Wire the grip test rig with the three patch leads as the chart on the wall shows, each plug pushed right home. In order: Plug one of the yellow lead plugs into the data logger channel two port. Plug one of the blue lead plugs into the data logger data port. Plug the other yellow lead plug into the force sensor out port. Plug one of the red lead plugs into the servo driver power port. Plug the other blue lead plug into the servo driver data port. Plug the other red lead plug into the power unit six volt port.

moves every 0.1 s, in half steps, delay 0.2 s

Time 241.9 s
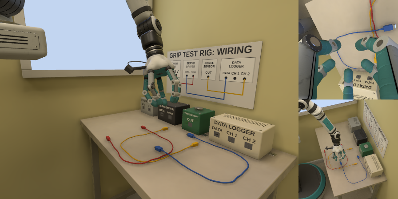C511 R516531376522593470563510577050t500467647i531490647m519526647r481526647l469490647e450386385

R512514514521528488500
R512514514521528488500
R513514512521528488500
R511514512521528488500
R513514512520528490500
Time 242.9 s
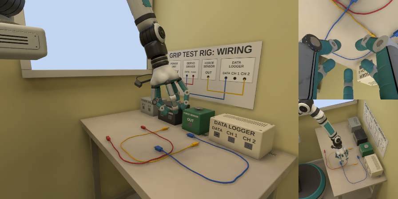C511 R524539385530595490591474534050t500467647i531490647m519527647r481526647l469490647e456390383

hold
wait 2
R497498497
hold
hold
R500498500500502500500
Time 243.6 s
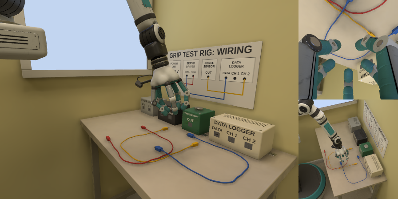C511 R523539384530595491591474533050t500467647i531490647m519527647r481526647l469490647e456390383

R504504506509512497500
R509512511516522495500
R511516512521528494500
R513516512523528493500
R513514512523528493500
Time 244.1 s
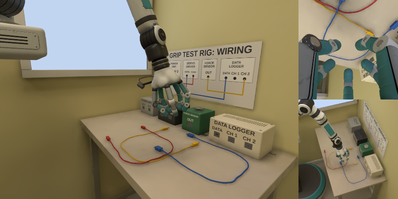C511 R525541387532595496594469517050t500467647i531490647m519527647r481526647l469490647e457392382

R512514514521528494500
R510516514521528494500
R511516512523528495500
R513514512524528497500
R513516512524528497500
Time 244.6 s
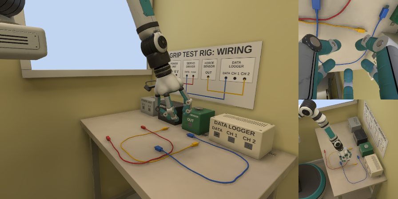C511 R529546391537593506592464485050t500467647i531490647m519527647r481526647l469490647e461396382

R513516512524528497500
R511516512523526499500
R510516514523526499500
R510516514523526499500
R511516512525528500500
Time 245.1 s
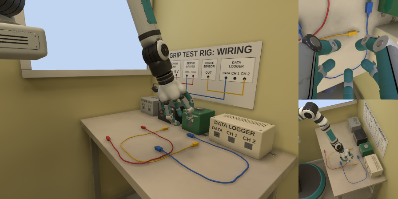C511 R533551395541590516584470455050t500467647i531490647m519527647r481526647l469490647e465402381

R511516512525528500500
R511518512525526500500
R511518512525526500500
R510518509525526500500
R510518509525526502500
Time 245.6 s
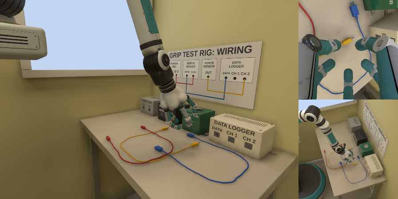C511 R537556399546585525570483430050t500467647i531490647m519527647r481526647l469490647e469408380

R509518511525526502500
R507520511525524502500
R508520509527524502500
R508520509526524504500
R504520508524522503500
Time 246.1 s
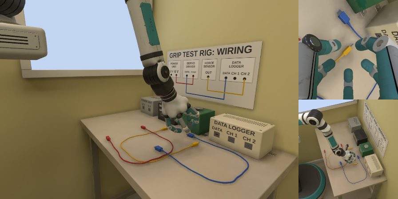C511 R540561402550580533551503414050t500467647i531490647m519527647r481526647l469490647e472415379

R503518505520520502500
R501514503516514503500
R500510500510510501500
hold
R498500499502502501500
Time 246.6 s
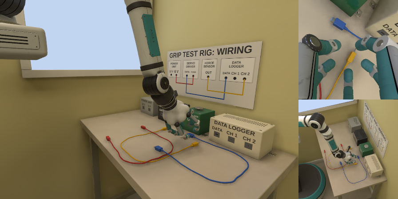C511 R541566403553576538536520409050t500467647i531490647m519527647r481526647l469490647e475422378

hold
hold
R521508492500502500500t500502500i498501500m499499500r501499500l502501500
R545520485500504500500t500505500i495502500m497496500r503496500l505502500
R545532485500504500500t500503500i498501500m499498500r501498500l503501500
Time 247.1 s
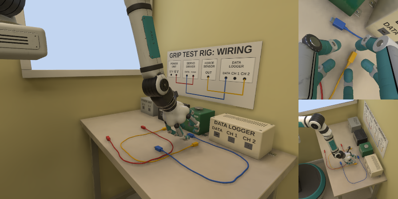C511 R543567403554576538535521409049t500467647i531490647m519526647r481526647l469490647e475423377

R530538491500504500500t500508497i489504496m493490496r507490496l511504496
R512534495t500501500i498500500m499499500r501499500l502500500
R503526499t500504499i494502498m497496498r503496498l506502498
R498518499t500509496i488504494m493490494r507490494l512504494
R498514499t500499501i502499501m501502501r499502501l498499501
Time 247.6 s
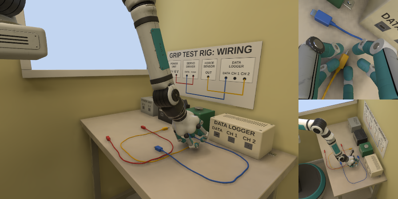C511 R550576400554576536533521408036t500473646i524492646m515521645r485521645l476492646e478434376

Rm503504503r496504503l494498503
Rr492507505l490499504
Rr492507505l490499504
Rr491507504l489499504
Rt500502500i499501500m499499500r495504503l492500503
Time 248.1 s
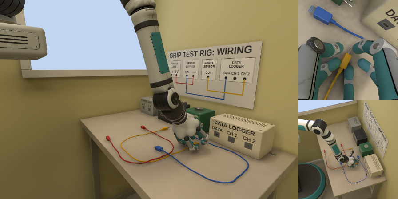C511 R550577400555576536533521408035t500473647i525492646m516522647r488518644l480492644e478435376

R496504499t500506500i495502500m497496500r499500502l495500502
R498502499t500509500i492503500m495493500r502496502
R498502499t500511500i490503500m494491500l496500502
R498502499t500511500i489504500m493490500r496503501
R496504499t500502498i497501497m498497497r501497498l501502500
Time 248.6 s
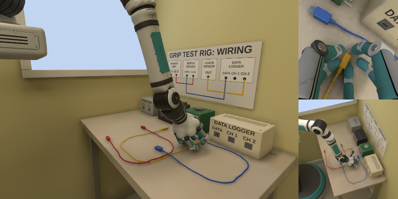C511 R550577400554576536532521408023t500481647i519494647m512516647r490516646l479491645e478435376

Rt500506494i489503491m493491491r507489492l511506495
Rt500512489i481506483m488483483r514479485l521510487
R498498499t500517487i476508480m486480480r516475479l525512481
R500490500t500512492i483506487m490486487r511479484l519511485
R502480501t500506496i489504493m494491493r506485490l512510491
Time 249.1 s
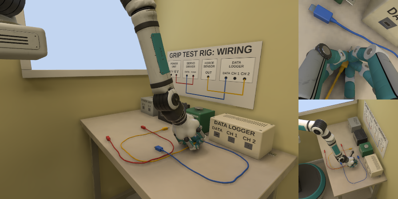C511 R550578400554576536533521408005t500490641i509497640m505507640r495513643l487491642e478435376

R499472502l511510492
R497466501
R498458499
R498454499
R498468499
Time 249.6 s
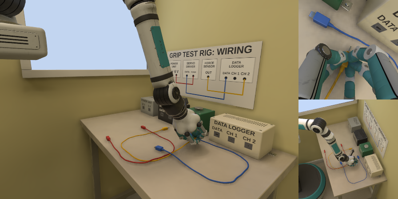C511 R550571400554576536532521408005t500490641i509497640m505507640r495513643l487490642e477429376

R497488501
hold
hold
R501492496492502498500
R502484492484502497500
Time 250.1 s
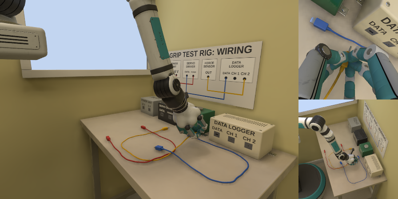C511 R551567400554576536533521408005t500490641i509497640m505507640r495513643l487490642e476426376

R506482489478502497500
R510484482473504498500
R514488475470506503500
R520490469470506507500t500508495i487505491m492489491r508483488l514511490
R521494467476506509500t500510493i484506488m491487488r510480485l517512487
